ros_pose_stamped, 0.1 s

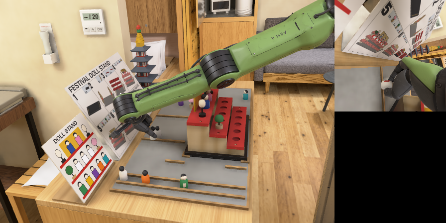R 196 -701 65, -46 37 -81, -63 -78 0, 11, tips 15 28 124, 15 63 126, 6 44 69, -10 41 61. Base. Camera 957 -208 592, -78 -43 -45, -45 89 -7
pose: {position: {x: 0.1963, y: -0.7009, z: 0.0645}, orientation: {x: -0.897, y: 0.315, z: 0.290, w: 0.103}}
gripper: {position: 0.0106}
thumb: {thumb_x: 0.0149, thumb_y: 0.0277, thumb_z: 0.1244}
index: {index_x: 0.0153, index_y: 0.0626, index_z: 0.1257}
middle: {middle_x: 0.0065, middle_y: 0.0440, middle_z: 0.0687}
ring: {ring_x: -0.0099, ring_y: 0.0410, ring_z: 0.0612}
base: {forward: 0.0000, left: 0.0000, turn_left: 0.000}

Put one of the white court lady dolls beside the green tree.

pose: {position: {x: 0.1955, y: -0.7008, z: 0.0932}, orientation: {x: -0.898, y: 0.315, z: 0.290, w: 0.103}}
gripper: {position: 0.0000}
thumb: {thumb_x: 0.0153, thumb_y: 0.0325, thumb_z: 0.1234}
index: {index_x: 0.0159, index_y: 0.0574, index_z: 0.1245}
middle: {middle_x: 0.0064, middle_y: 0.0439, middle_z: 0.0689}
ring: {ring_x: -0.0099, ring_y: 0.0411, ring_z: 0.0612}
